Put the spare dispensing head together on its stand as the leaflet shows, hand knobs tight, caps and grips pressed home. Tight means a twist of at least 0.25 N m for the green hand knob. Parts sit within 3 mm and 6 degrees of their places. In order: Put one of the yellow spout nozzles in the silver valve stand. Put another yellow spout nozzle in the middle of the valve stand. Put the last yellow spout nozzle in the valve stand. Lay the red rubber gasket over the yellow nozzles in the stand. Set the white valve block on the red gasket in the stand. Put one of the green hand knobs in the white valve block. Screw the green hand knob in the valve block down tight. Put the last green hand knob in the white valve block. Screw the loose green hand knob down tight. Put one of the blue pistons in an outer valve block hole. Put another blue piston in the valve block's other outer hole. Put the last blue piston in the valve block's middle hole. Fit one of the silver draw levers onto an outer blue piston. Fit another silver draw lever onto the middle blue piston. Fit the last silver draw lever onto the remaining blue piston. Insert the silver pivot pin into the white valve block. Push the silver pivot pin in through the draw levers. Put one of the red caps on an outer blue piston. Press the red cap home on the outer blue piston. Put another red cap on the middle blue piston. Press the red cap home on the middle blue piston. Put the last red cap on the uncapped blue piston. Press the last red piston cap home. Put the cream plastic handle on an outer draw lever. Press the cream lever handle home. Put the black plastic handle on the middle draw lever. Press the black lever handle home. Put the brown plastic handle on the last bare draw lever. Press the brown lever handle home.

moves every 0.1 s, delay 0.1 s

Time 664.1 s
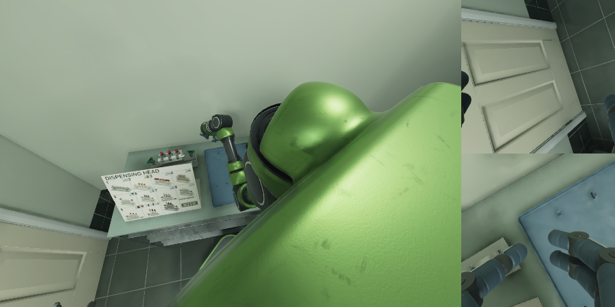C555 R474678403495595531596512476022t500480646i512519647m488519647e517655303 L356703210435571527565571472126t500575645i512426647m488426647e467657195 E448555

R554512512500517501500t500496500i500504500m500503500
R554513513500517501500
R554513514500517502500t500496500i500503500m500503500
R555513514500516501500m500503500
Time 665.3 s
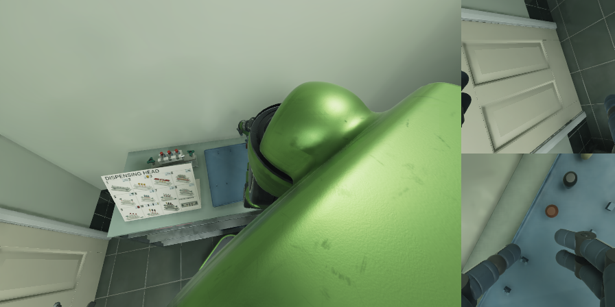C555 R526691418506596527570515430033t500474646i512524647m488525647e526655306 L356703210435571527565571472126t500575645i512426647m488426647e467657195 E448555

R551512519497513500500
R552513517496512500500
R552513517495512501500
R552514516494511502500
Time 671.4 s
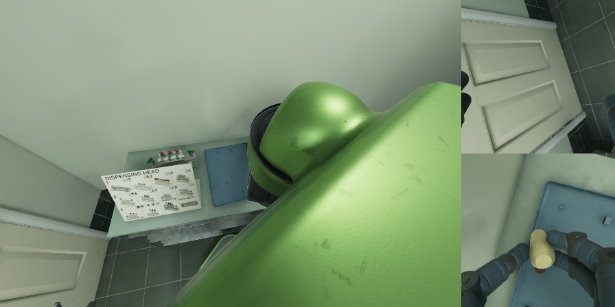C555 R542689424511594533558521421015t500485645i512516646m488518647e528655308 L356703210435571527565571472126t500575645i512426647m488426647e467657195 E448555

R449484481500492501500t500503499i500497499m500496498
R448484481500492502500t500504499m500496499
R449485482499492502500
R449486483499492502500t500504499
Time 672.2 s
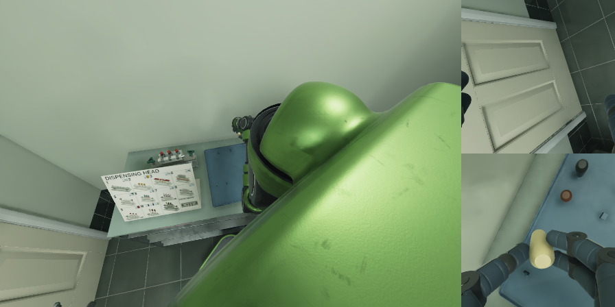C555 R509679413503594533571521433015t500484645i512516646m488518647e522656300 L356703210435571527565571472126t500575645i512426647m488426647e467657195 E448555

R451484483498492501500
R451485483497491501500
R451486483497491501500
R450487483497491501500
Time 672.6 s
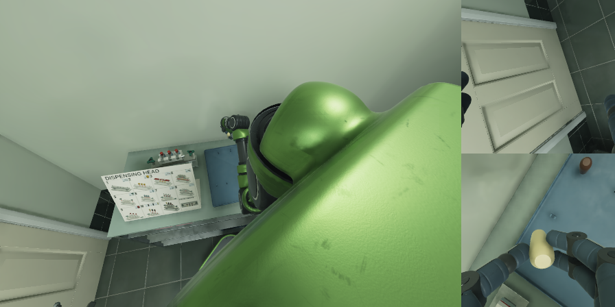C555 R492674408500595530577520439015t500484645i512516646m488518647e520656301 L356703210435571527565571472126t500575645i512426647m488426647e467657195 E448555

R449486483497492501500
R448485482497492501500
R448485481497492501500
R449486481496492501500
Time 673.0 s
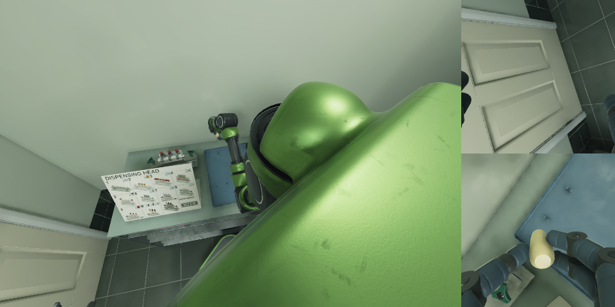C555 R475670402497596527582518446015t500484645i512516646m488518647e516655303 L356703210435571527565571472126t500575645i512426647m488426647e467657195 E448555

R450486483496492501500
R450486484496492500500
R450486484497492500500
R449487483496492500500
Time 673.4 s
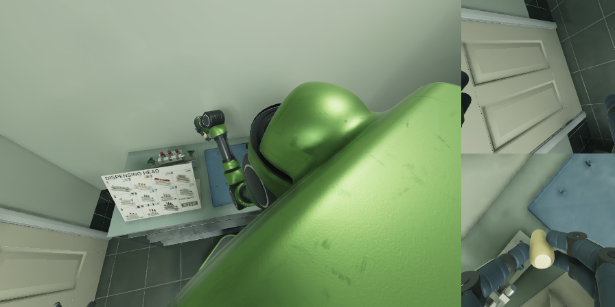C555 R459666397494597523587516453015t500484645i512516646m488518647e511654308 L356703210435571527565571472126t500575645i512426647m488426647e467657195 E448555

R448488483496492500500
R447489483496493499500
R446489484496493498500
R447490483495493498500
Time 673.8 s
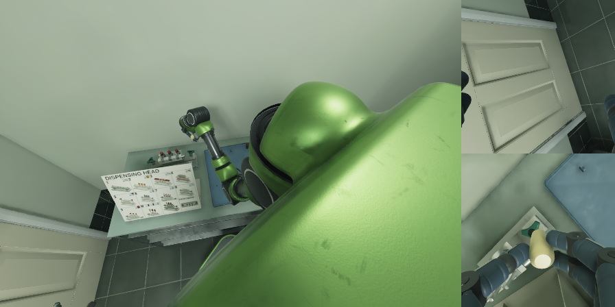C555 R441662392494598518590513460015t500484645i512516646m488518647e502651312 L356703209435571527565571472126t500575645i512426647m488426647e467657195 E448555

R449492481494493497500
R449495480494492496500
R448498479494492496500
R448502479494491495500
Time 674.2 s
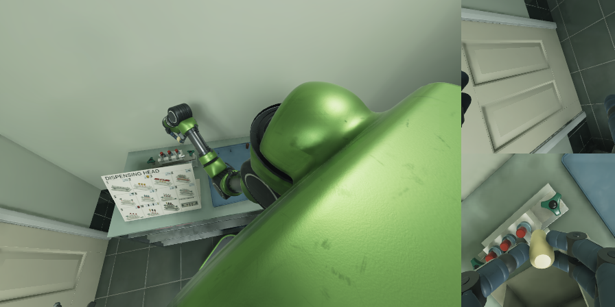C555 R424662384496599511594507467015t500484645i512516646m488518647e492647315 L357704207435571527565571473126t500575645i512426647m488426647e468659193 E448555

R449504479494491495500
R452504480495491495500
R456502481495492496500t500505498
R463501483496493496500t500506498i500496499m500495498
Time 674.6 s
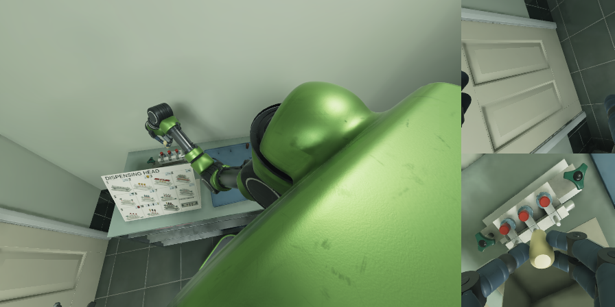C555 R407663377502600505597499477015t500484645i512516646m488518647e482641318 L357704207435571527565571473126t500575645i512426647m488426647e468659193 E448555

R470501486496495496500
R479500490497496497500t500504499i500498499m500496499
R487500494498498498500
R494499497
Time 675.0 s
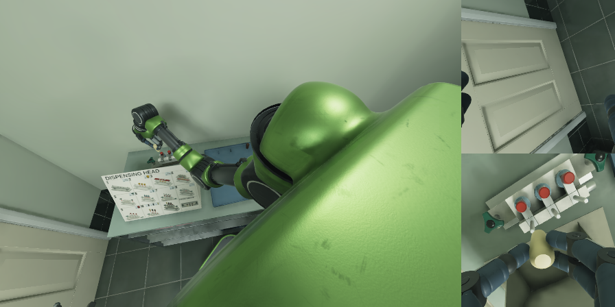C555 R398664373506600501598494483015t500485645i512516646m488518646e475636319 L358704207435571527565571473126t500575645i512426647m488426647e469658193 E448555

hold
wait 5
R502500500
hold
hold
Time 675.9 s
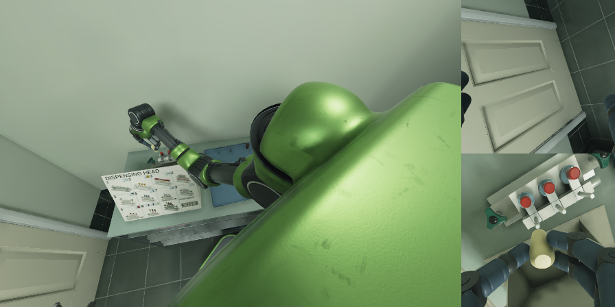C555 R397664372507600500598493483015t500485645i512516646m488518647e475635319 L358704207435571527565571473126t500575645i512426647m488426647e469658193 E448555

hold
R501501500499499500500
R501504500498499500500
R501507500497500501500
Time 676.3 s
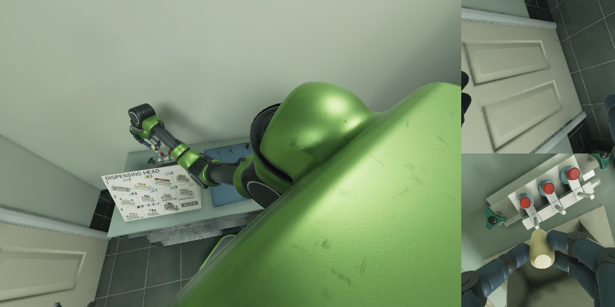C555 R397664373507600499598493484015t500485645i512516646m488518647e475635320 L357704207435571527565571473126t500575645i512426647m488426647e469658193 E448555

R501510500497500501500
R501512501496500501500
R501514501496500501500
R501512500
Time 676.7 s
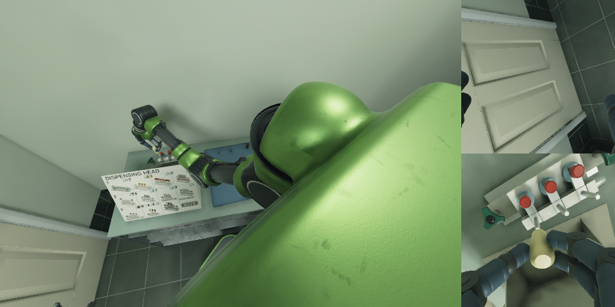C555 R396668373506600495598493484015t500485645i512516646m488518647e475635321 L358704207435571527565571473126t500575645i512426647m488426647e469658193 E448555

R501510500
R501507500
R500505500
hold
